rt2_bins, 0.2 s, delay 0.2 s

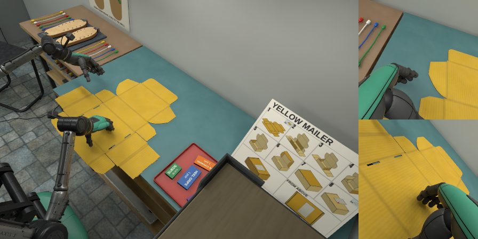R 462 -55 26, 0 0 -100, 92 38 0, 80, tips 15 -1 124, 21 94 125, 4 94 125, -12 95 122, -27 94 107. L 622 203 89, 14 -72 -68, -84 -45 31, 96, tips 15 12 123, 21 -105 125, 3 -107 125, -13 -107 122, -28 -104 102. Base. Camera 254 -634 826, 50 40 -76, 71 -70 10

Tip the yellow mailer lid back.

0 128 128 126 128 128 128 41 128 128 128 128 128 128 128 128 128 128 128 128 128 128 128 135 131 129 104 143 132 0 128 128 128 128 128 128 128 128 128 128 128 128 128 128 128 128 128 128
